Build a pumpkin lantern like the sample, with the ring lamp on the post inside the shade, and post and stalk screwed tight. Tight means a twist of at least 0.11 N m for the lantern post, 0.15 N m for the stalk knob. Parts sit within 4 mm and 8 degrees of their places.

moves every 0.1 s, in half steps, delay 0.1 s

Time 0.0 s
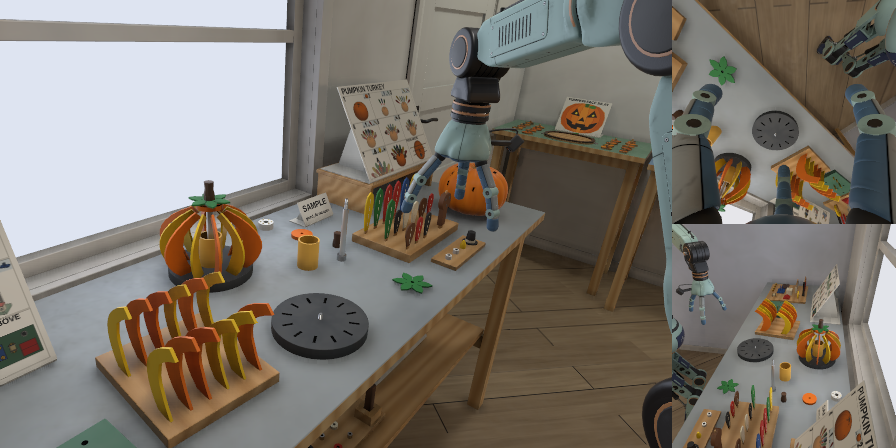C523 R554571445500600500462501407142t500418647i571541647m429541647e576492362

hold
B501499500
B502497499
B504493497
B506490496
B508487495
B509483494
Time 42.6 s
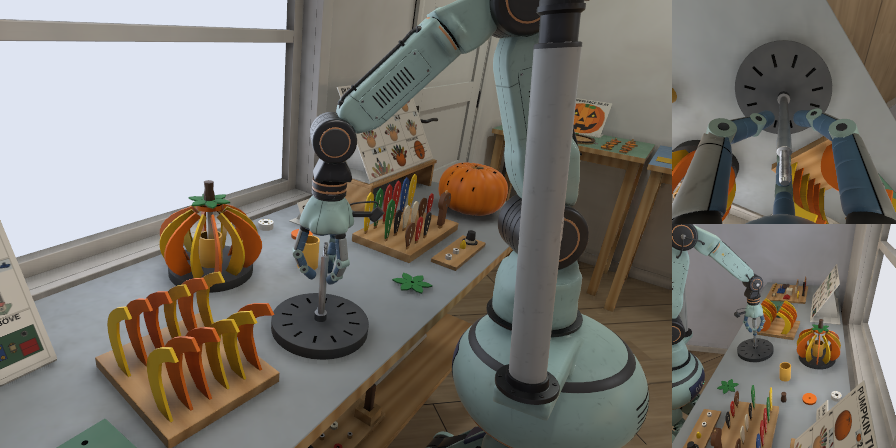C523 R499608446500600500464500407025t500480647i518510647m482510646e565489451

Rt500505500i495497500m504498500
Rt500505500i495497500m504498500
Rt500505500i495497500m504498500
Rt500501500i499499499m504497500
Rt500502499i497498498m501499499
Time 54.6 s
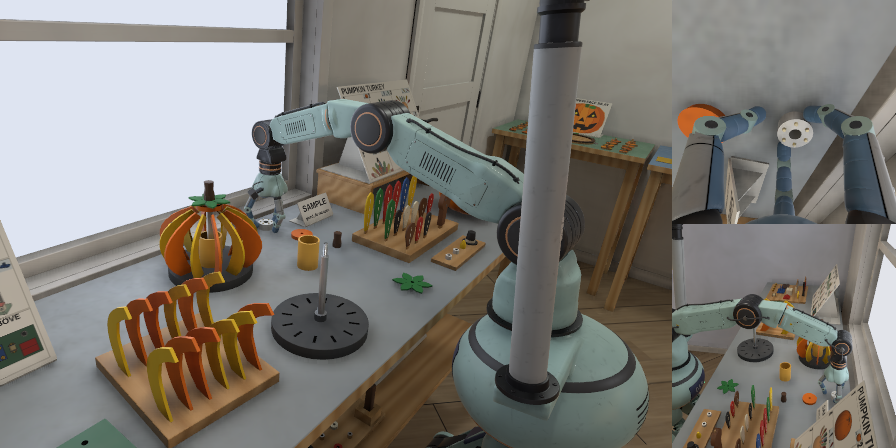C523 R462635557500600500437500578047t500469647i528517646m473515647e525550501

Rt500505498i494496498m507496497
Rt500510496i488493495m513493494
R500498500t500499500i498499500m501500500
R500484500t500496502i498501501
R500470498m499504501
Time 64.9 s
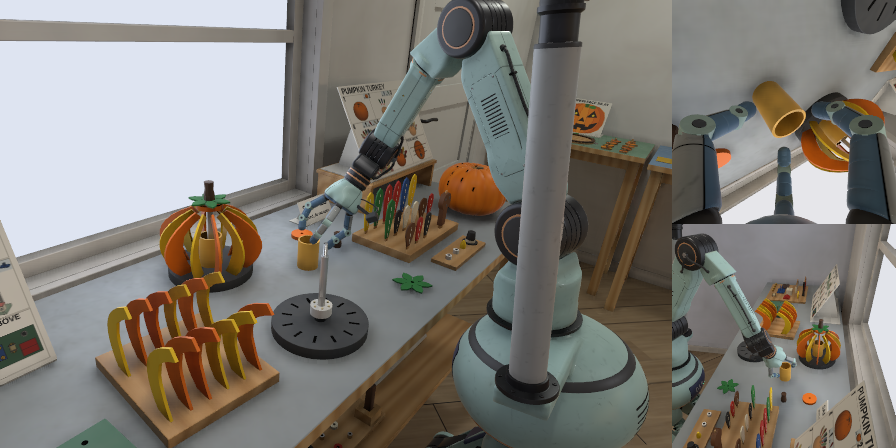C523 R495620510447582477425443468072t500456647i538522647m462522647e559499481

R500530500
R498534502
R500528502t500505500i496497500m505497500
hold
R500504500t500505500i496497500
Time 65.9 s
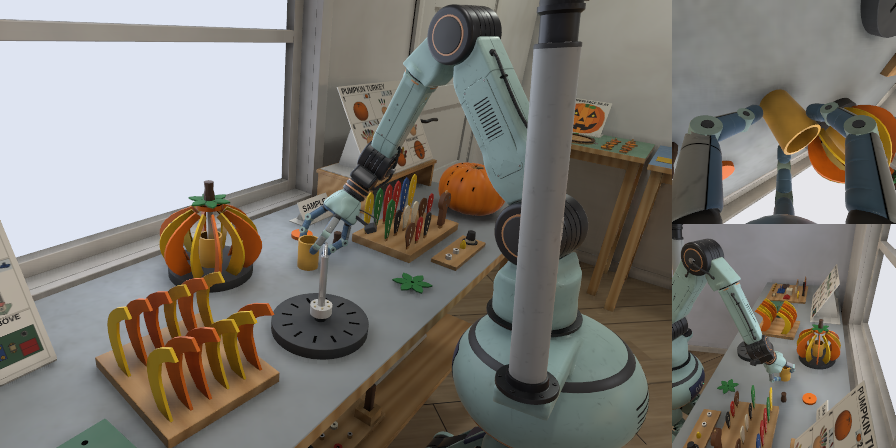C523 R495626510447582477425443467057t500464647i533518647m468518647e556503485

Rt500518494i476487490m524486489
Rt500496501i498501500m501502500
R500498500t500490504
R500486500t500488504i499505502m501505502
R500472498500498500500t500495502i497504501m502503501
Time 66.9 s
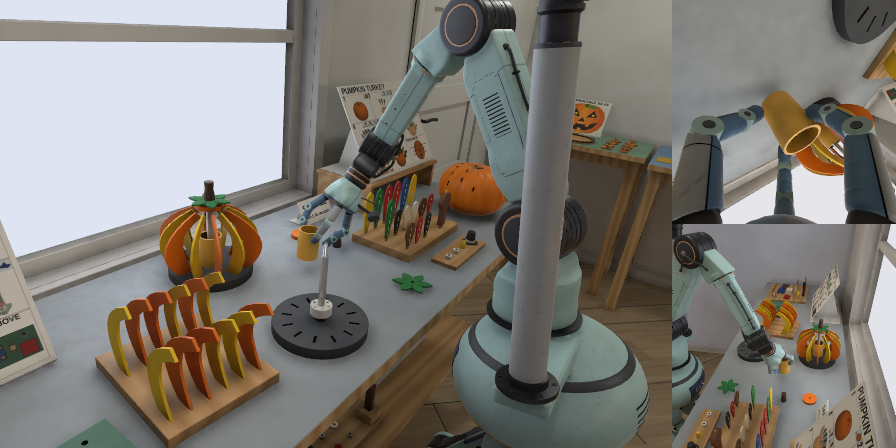C523 R495617506449582474427443462056t500466647i531519648m469519648e560497478

R507424420502460498500m505498499
R507422420502456498500i495499499
R505422422502456500500m506498498
R507420420500454500500i494498499m506498498
R507422420498452500500i494498498m507498498
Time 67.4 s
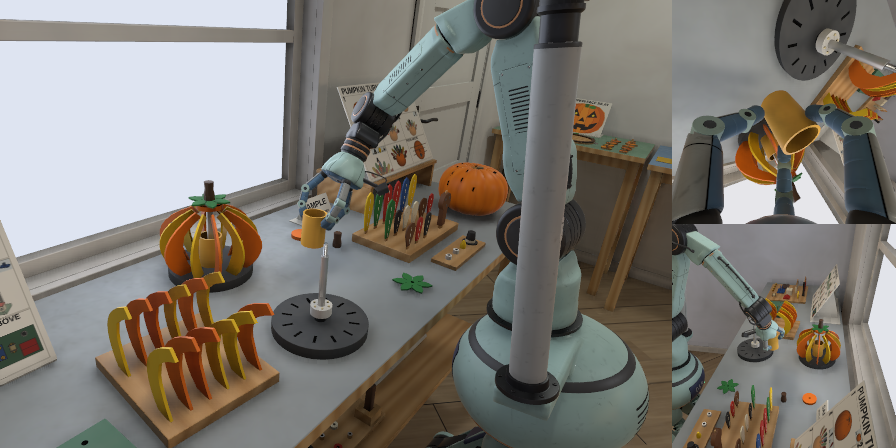C523 R497597485462584461445446437055t500466647i531518647m469518647e570489463

R506424416498450500500m506498498
R504430415496450501500i493499498m507498498
R503442413494452501500i493499498
R502460417494456499500
R500482433494468499500
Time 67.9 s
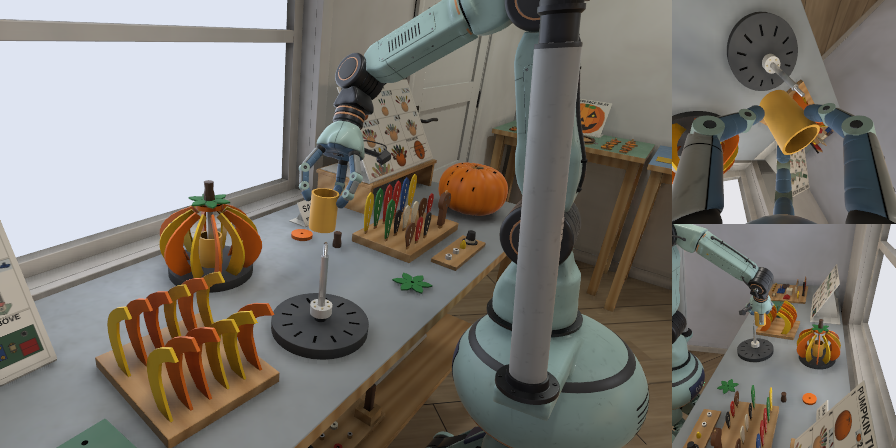C523 R499578461483583448477445420053t500466647i531517647m469517647e577486455

R501502451496478499500i493499498m508499498
R500514474496488499500
R499520490i492500499
R500514500i492500499
Rm509499499
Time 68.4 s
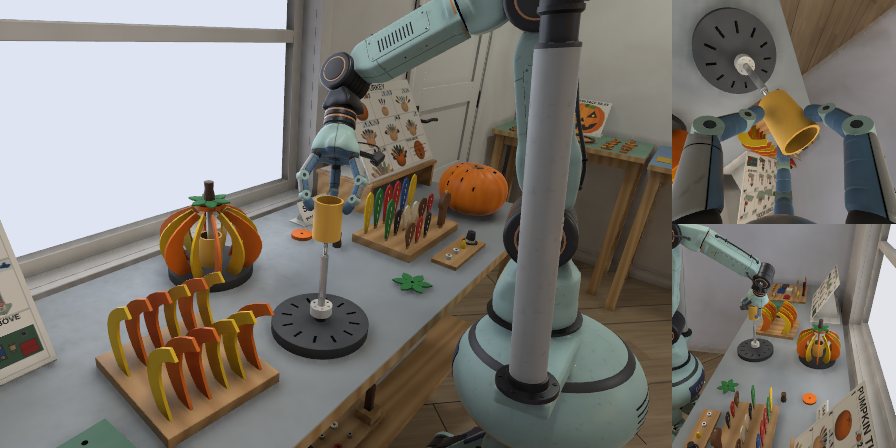C523 R499578450494582443491443418053t500466647i530516646m469517646e574487455

Rm509499498
R500500500i491500498
hold
R500504500m510498498
R500520500502500500500
R498538498504500499500i490499498
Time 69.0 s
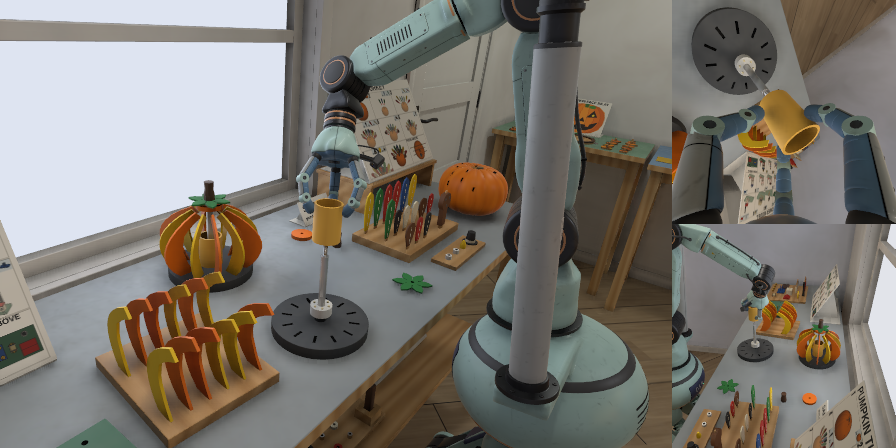C523 R500579450494582443491442419053t500466647i530517647m470517647e574487455

R498556498506500499500
R500570500
R500576502m511499498
R500576502
R498574500i489500498
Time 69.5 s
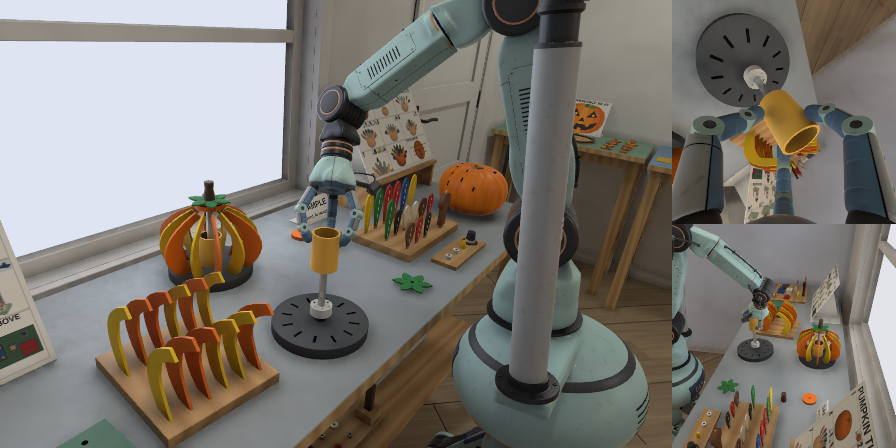C523 R499595450495583445491445417053t500466647i530517647m470517647e567489458

R498568500m511498497
R500556500
R500536502i489499498
R500518500502502500500m512498497
hold
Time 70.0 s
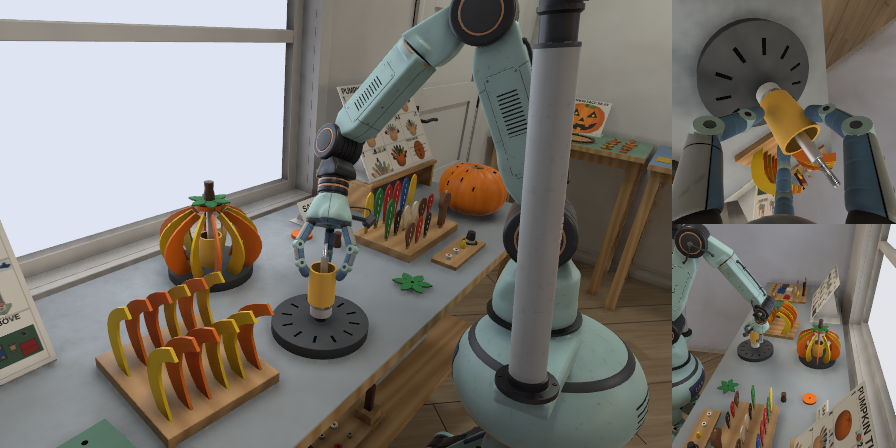C523 R499611450495583445491445417053t500466647i530517647m470517647e556494463

Ri488499497
Rm512498496
Ri488498497
R502500502
R504502501
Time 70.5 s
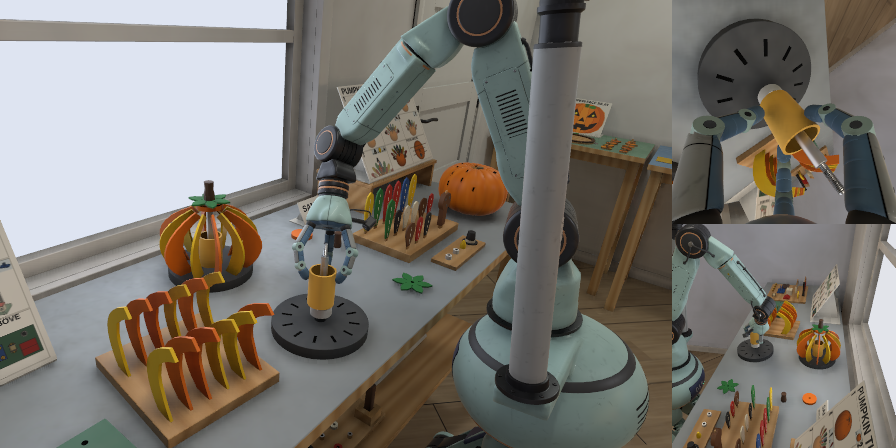C523 R499612450494584446490445417053t500466647i530517647m470517647e556494463

R502506502i487498497
R500510500
R500512500m513497497
R500512500
R500510500
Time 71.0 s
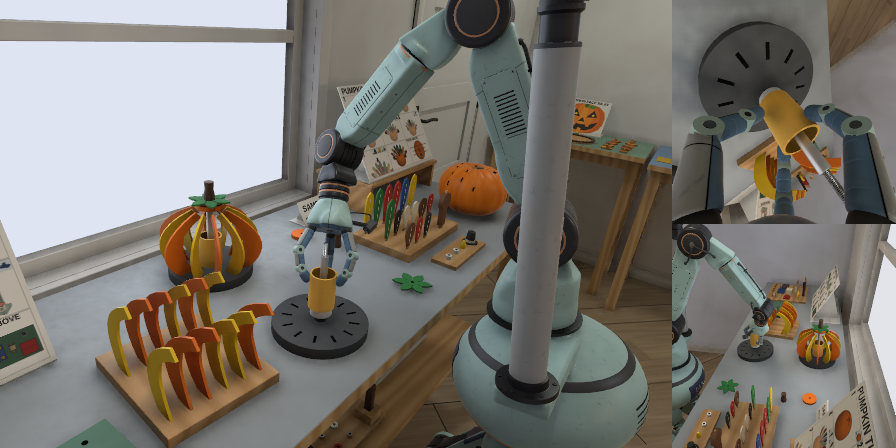C523 R500614450494584446490445417053t500466647i530517647m470517646e555495463

R500510500i487498497
R500512500i486498496
R500512500
R500510500502500500500
R500510500
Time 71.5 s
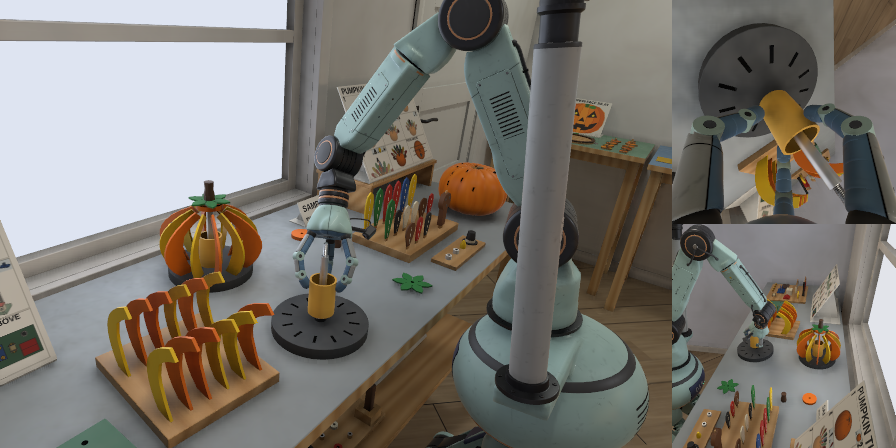C523 R500617450494584446490445417053t500466647i530517647m470517647e553496464

R500510500m514498496
R500512500
R500512500m515498496
R500510500
R500506500
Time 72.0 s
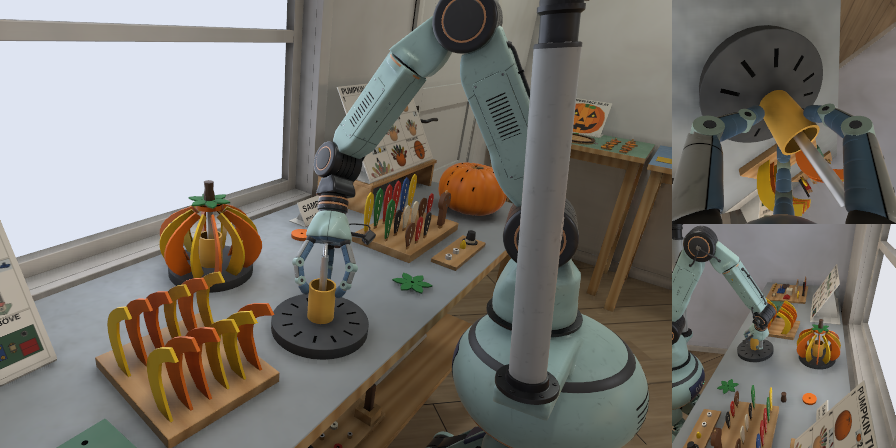C523 R500620450495584446490446416053t500466647i530517647m470517647e551497465

Ri486499496
hold
R500500500m516497496
Rt500497500i489501497m513499497
Rt500489500i497505498m505504498
R500502502i499506498m503505498
Ri500506498m501505498
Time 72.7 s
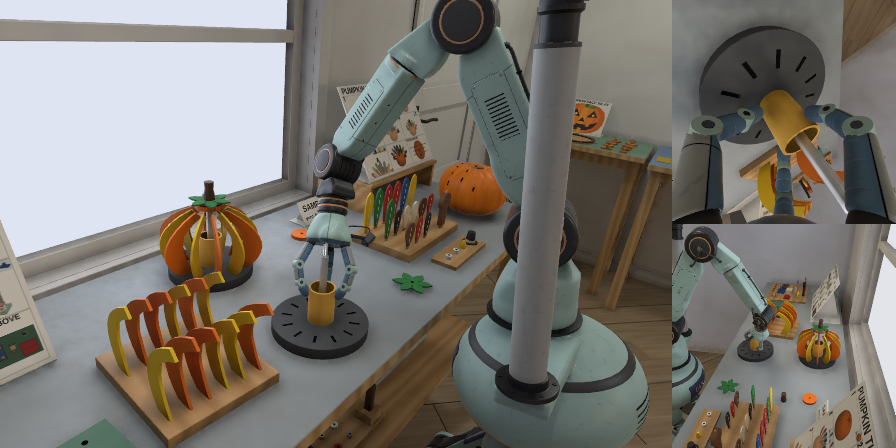C523 R500621450495584446490446416056t500463647i530518646m470518647e550497465

Ri501504499m500503499
Ri502503500m499502500
R500498500i502503501m498502500
R501484508i503502501m497502500
R502466516i505498501m494500501
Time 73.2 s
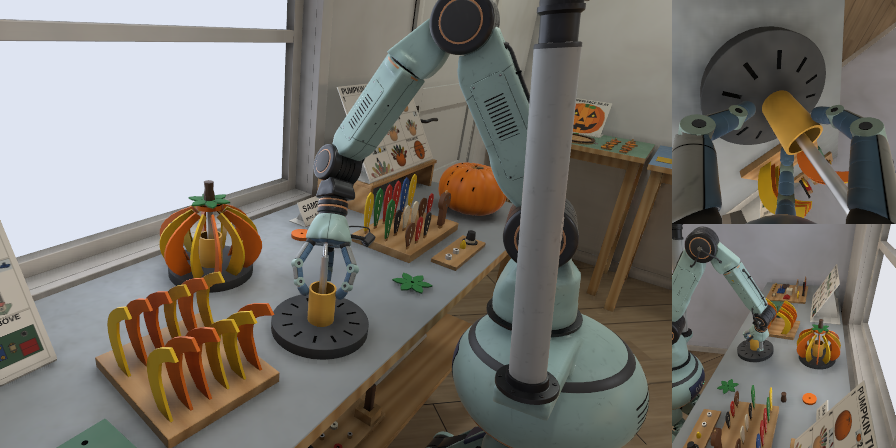C523 R500621451495584446490446416068t500455647i533525645m468523645e550497465

R502438516i505497501m494499501
R503412508
R502394498
R497384494
R497388494
